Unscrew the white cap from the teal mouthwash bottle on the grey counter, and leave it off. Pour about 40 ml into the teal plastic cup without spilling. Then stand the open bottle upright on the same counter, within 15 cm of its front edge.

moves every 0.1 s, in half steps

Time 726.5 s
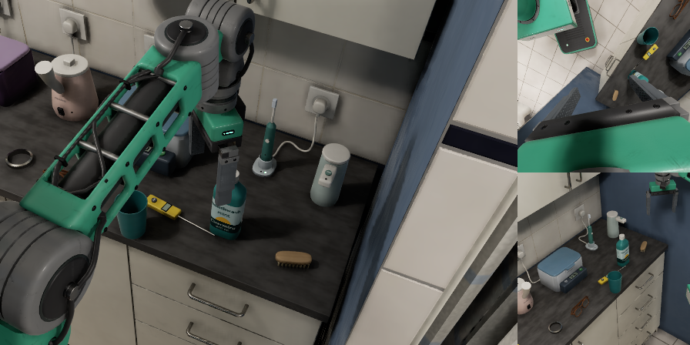C544 R500655404500600500458500591110e461606322

R500500500500500500495
R502508514500506500500
R509518535500514500488
R513530557500524500500
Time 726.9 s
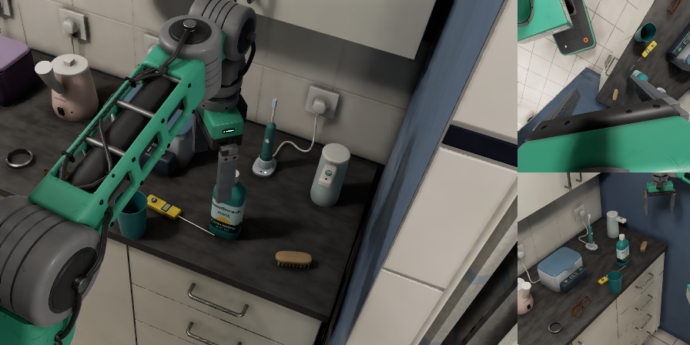C544 R502657408500600500464500593110e463607325

R516538572500530500479
R519542582500532500500
R521546588500534500471
R520548590502536499500
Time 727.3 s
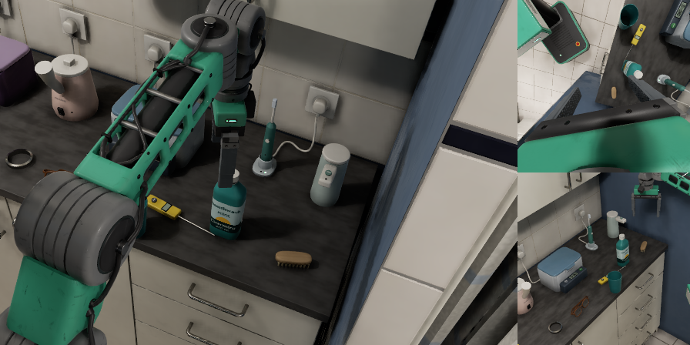C544 R505665423500600499484501599105e469613340

R520548590502538499467
R520548590502538499500
R522552590502536499479
R517562583502530499500
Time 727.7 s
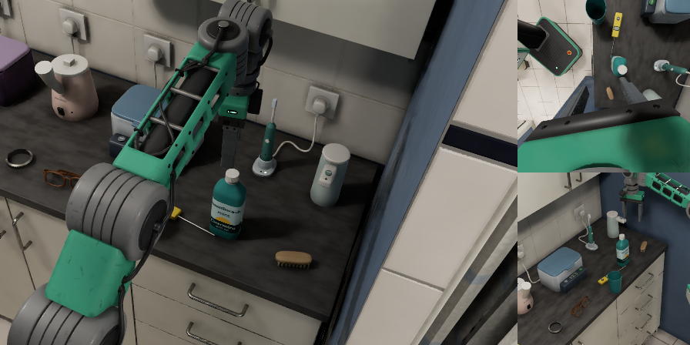C544 R509676443499600499513501599066e475627358

R516572572502522499493
R512578559502512499500
R510576545502506499497
R508566531
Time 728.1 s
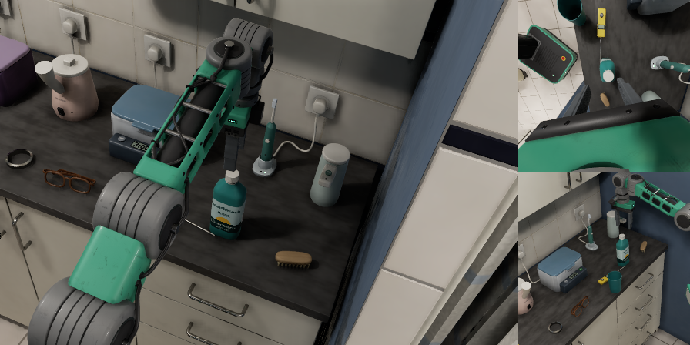C544 R512692454499600499521501598059e479642370

R507552521
R505534515
hold
R501502502
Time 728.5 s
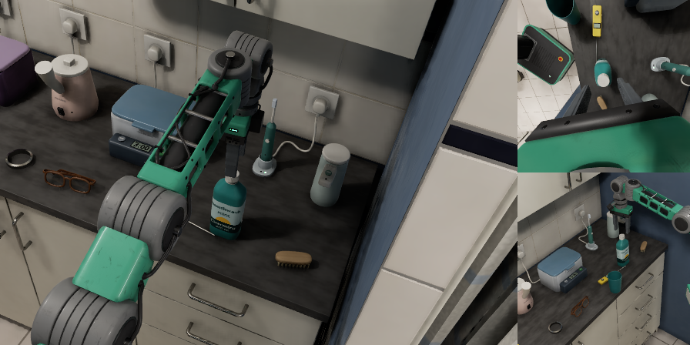C544 R512698457500600499521501598059e479646372

hold
hold
R498518501502496499495
R497534499502494499488
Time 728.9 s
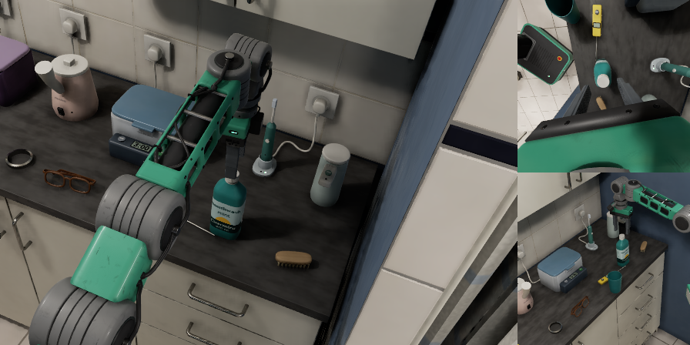C544 R512700457500600500520500598059e479645371

R497542499500494500500
R500540500500496500484
R500534500
R499522498
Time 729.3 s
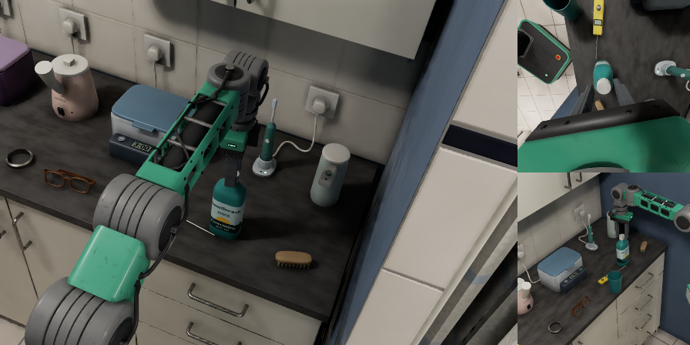C544 R512707457500600500517500598043e478643370

R500510500
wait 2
R500500500500500500460
R500500500500500500460
R500500500500500500460
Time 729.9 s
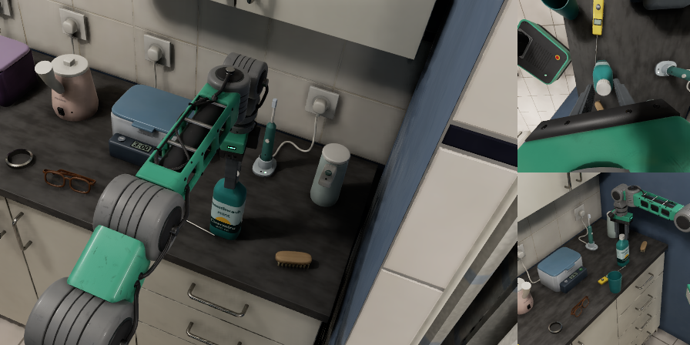C544 R512709457500600500517500598043e479643370

hold
R499500498500500500460
R500500500500500500467
hold
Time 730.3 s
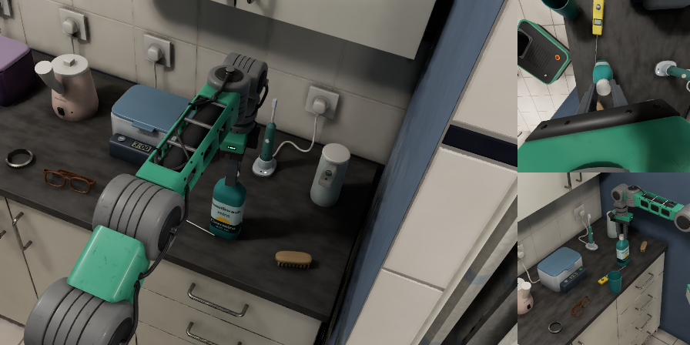C544 R512709457500600500517500598028e478643370

hold
hold
R499494498
R500486500
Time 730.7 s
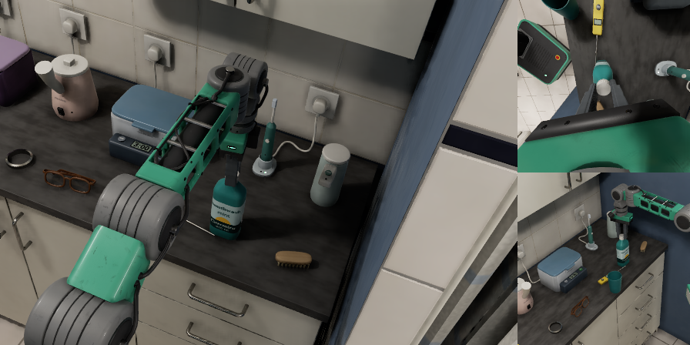C544 R512708457500600500517500598028e478643370

R500472500
R500466500
R500474500
hold
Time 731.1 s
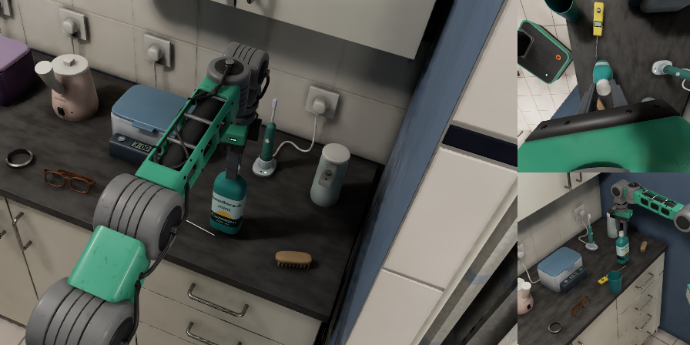C544 R512703457500600500517500598028e479643370

hold
R501498497
hold
hold
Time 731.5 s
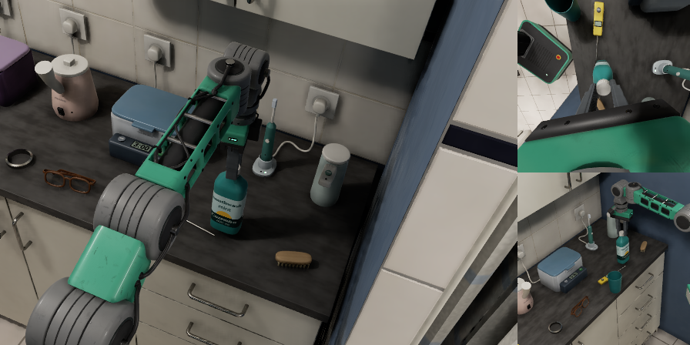C544 R512703457500600500517500598028e479643370

R500498500
R497498497
R480496483
R462496466
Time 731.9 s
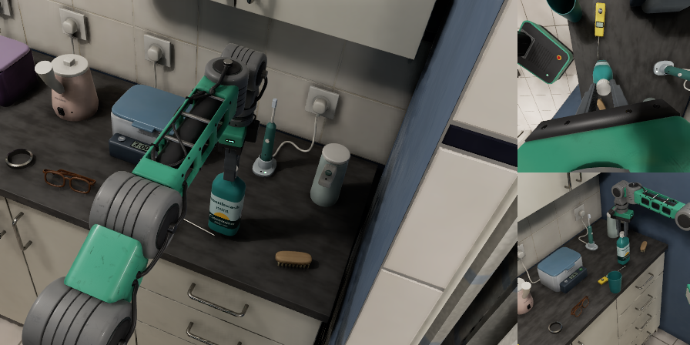C544 R510703455500600500518500598028e478640369

R445494450500502500500
R436494442
R429494434498502501500e461424435
R421494428498502501500
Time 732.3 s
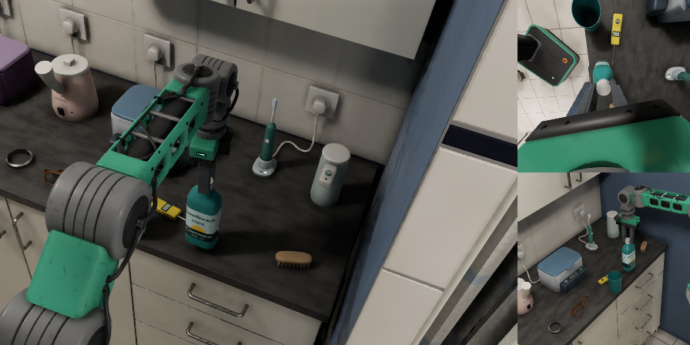C544 R498703444501600501519499598028e470624356

R419494427
R419496427499502503500
R421498428
R424508431499502503500
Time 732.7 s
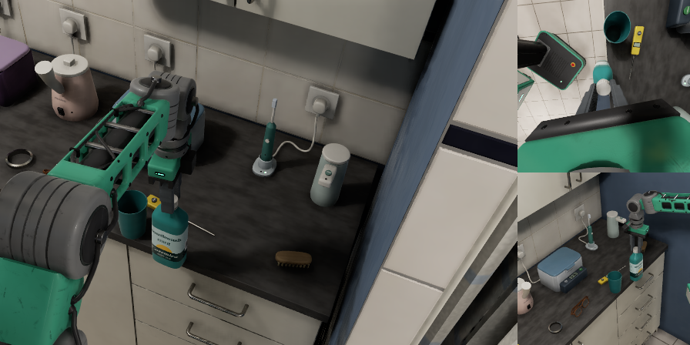C544 R480703428500600501520499598028e462613340

R445540452498502501500
R469576476
R491600497
R497606505
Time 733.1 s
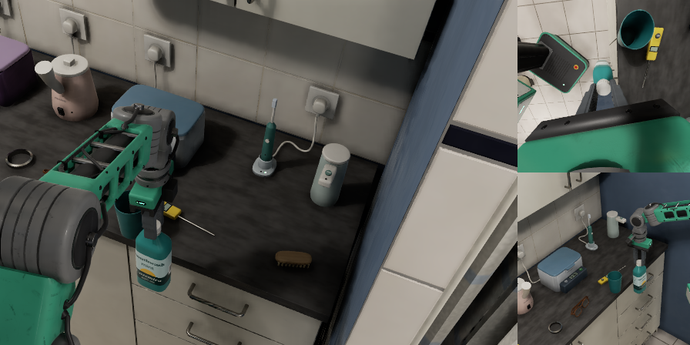C544 R474719423500600499521501598028e459613338

R502604508
R505600511
R506592513
R507578515
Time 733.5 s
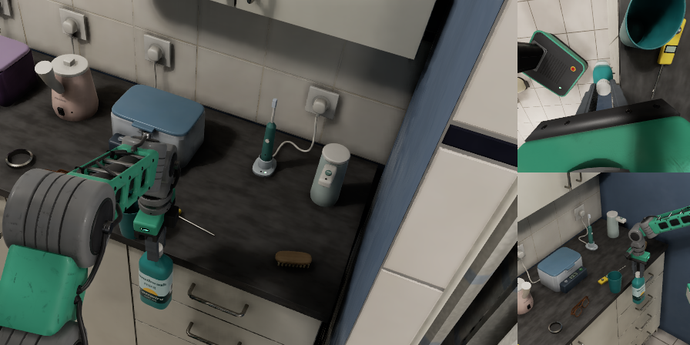C544 R474739425500600499521501598028e461619348

R510556524
R513538534
R513516536
R511504528
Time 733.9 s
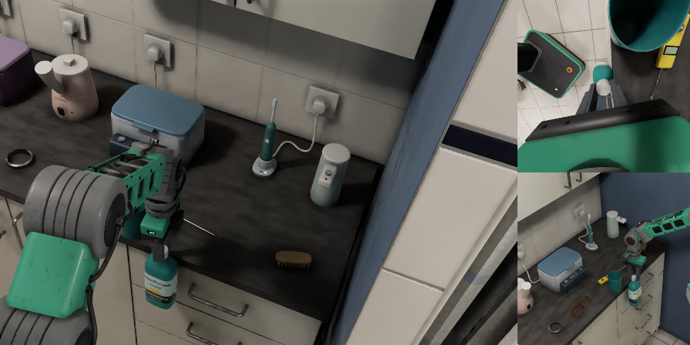C544 R476746431499600498521502598028e463626355

R508496519
hold
hold
hold
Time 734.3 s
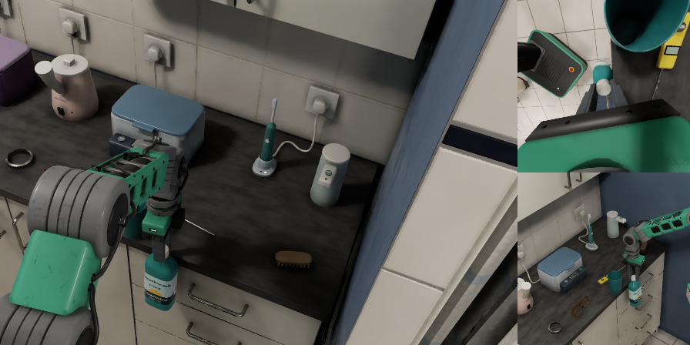C544 R477747431499600496521504598028e464627357

R508496519
R509496522
R510496524
R508496527
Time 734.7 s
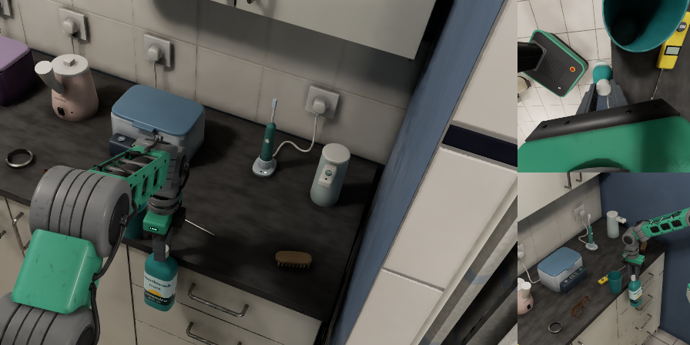C544 R477747431498600495521506598028e464628358

R508496525511498496500
R506496525513492496500
R502496527513484496500
R500496527513478496500
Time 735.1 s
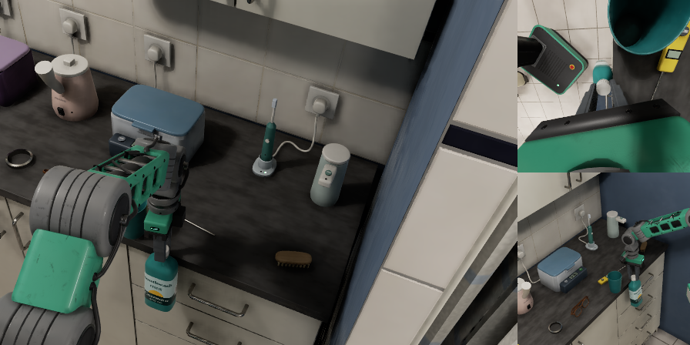C544 R477747431499600494515506599028e464628359

R501496529514474498500
R500494527515470500500
R499494525515466500500
R499494523513464500500
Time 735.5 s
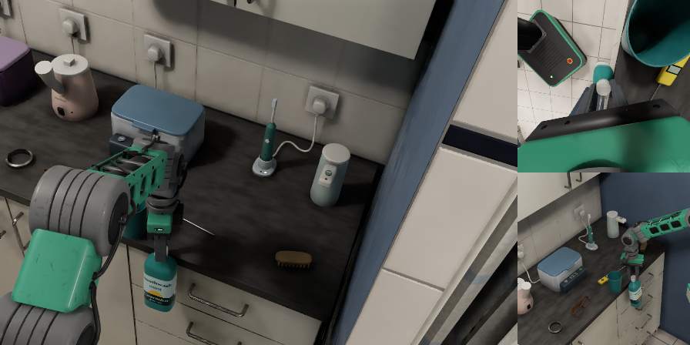C544 R476747431499600495494505600029e463628359

R498492520512464498500
R497492518513462500500
R496492514513462500500
R497492509510464499500
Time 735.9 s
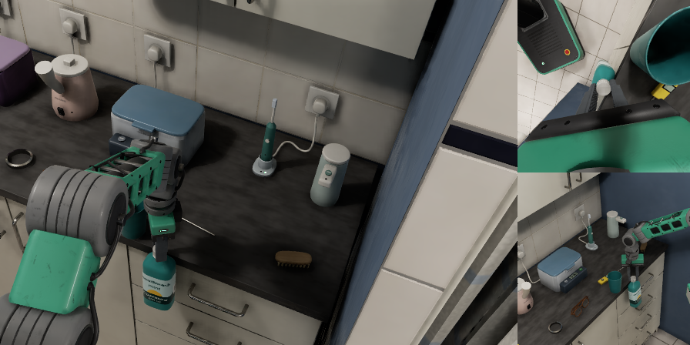C544 R475747431499600497469503595028e463627358

R497492505508466500500
R497492503506470500500
R501494502504482499500
R501494502
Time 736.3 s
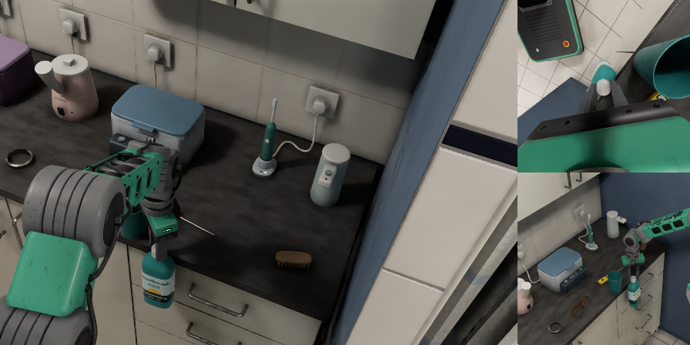C544 R474747431500600499454501589028e462626356

hold
hold
hold
R493484479502498499500
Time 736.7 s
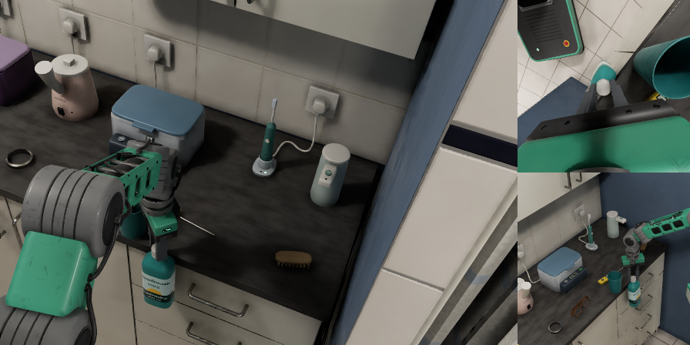C544 R474746431500600499453501589028e462626356

R488466460502494499500
R490436453500484500500
R500412466498476501500
R507394477498470501500
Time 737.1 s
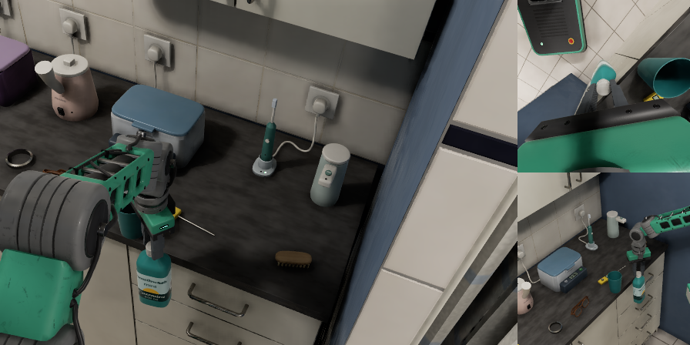C544 R473733423500600500443500582028e460618345

R511388480498468501500
R512384484498466501500
R512386486498466501500
R520390492498464501500
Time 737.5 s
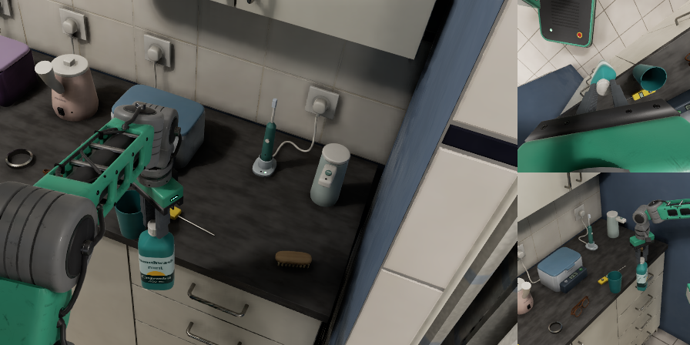C544 R475710420500600501425499566028e459612335

R532404501498464501500
R554440527498464501500
R577474552499464498500
R592496566499464498500
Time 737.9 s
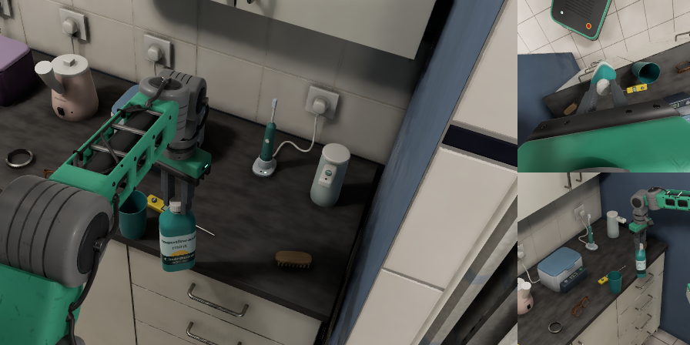C544 R488699427500600500410500545028e463612337

R594502567502464499500
R592502568502464499500
R592502568502466499500
R590504566501468497500
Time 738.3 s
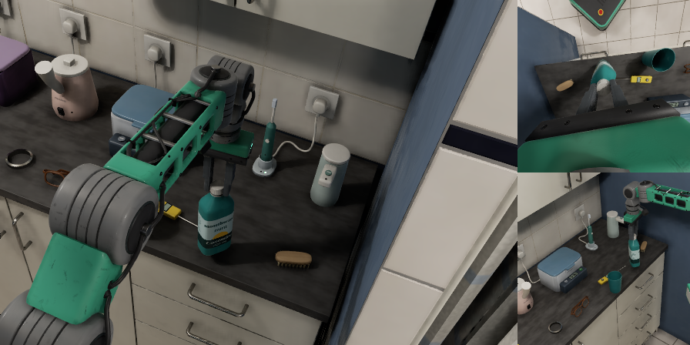C544 R507700441499600499402499521028e472622353

R586506561501468497500
R570518551501474497500
R552530538502480499500
R527536521502490499500
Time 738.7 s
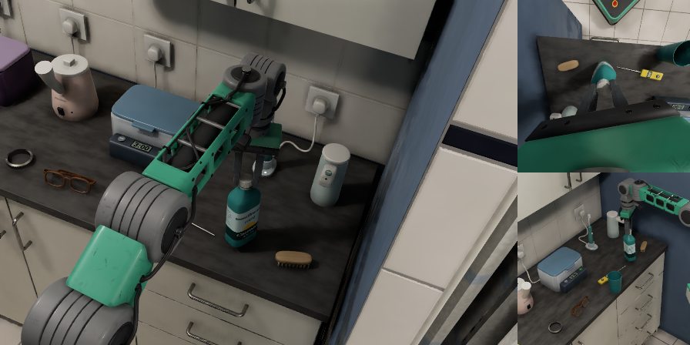C544 R520705450499600499400500504028e481637365

R509532508502496499533
R500518500
R500506500
hold
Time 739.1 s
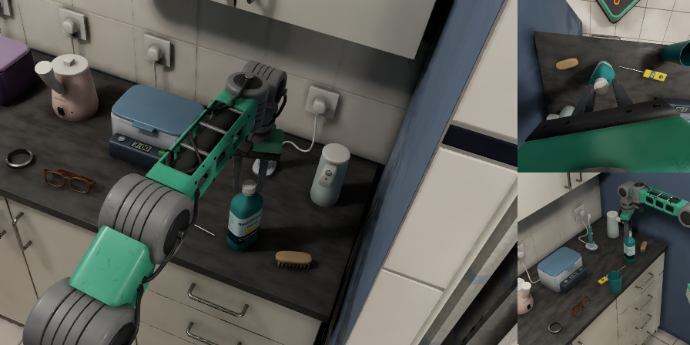C544 R520708451500600500400500503043e482639366

hold
hold
hold
hold
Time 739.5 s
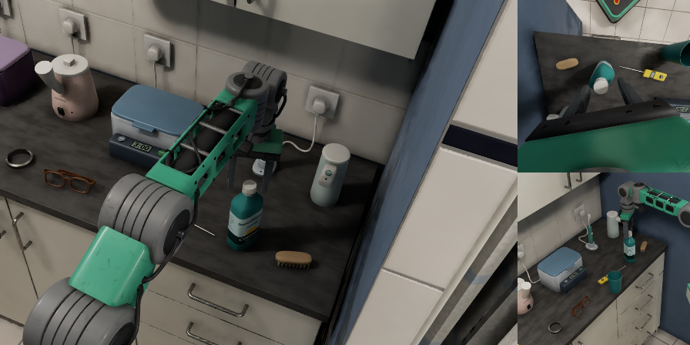C544 R520708451500600500400500503061e482639366

R499500498500502500500
R506502492500514500500
R512502486500530500500
R513502488500548500500
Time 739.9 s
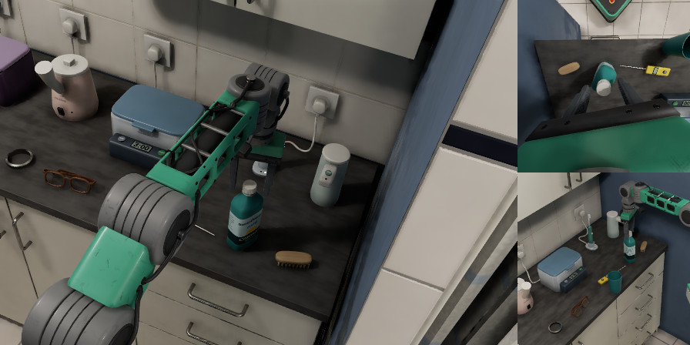C544 R522708449500600500402500518061e482638365

R505502494500562500500
R499500498500578500500
R498498501500590500500
R500498500500598500500
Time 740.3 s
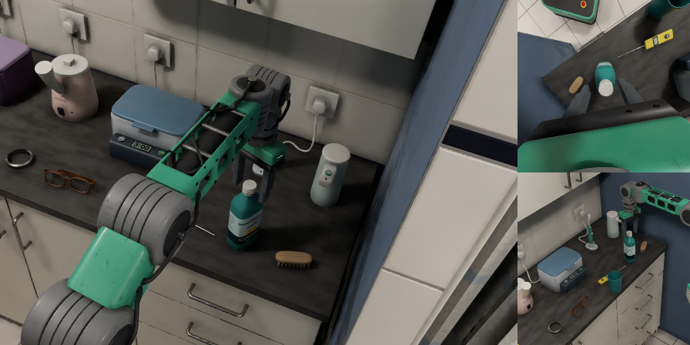C544 R522708448500600500427500568061e482637365

R500500500500600500500
R500500500500600500500
R500500500500600500500
R500500500500600500500
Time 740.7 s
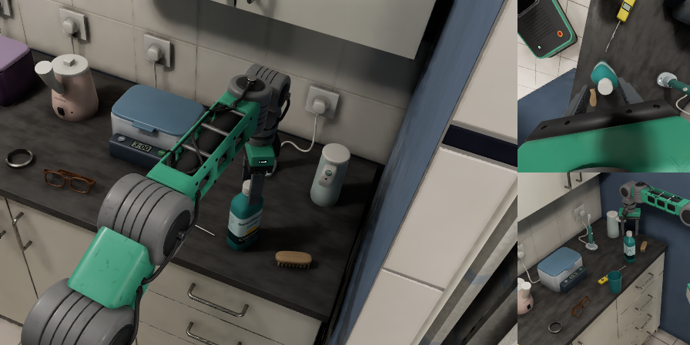C544 R522709449500600500490500599061e482638365

R500500500500600500500
R499500498500598500500
R502500499500596500500
R502500499500586500500
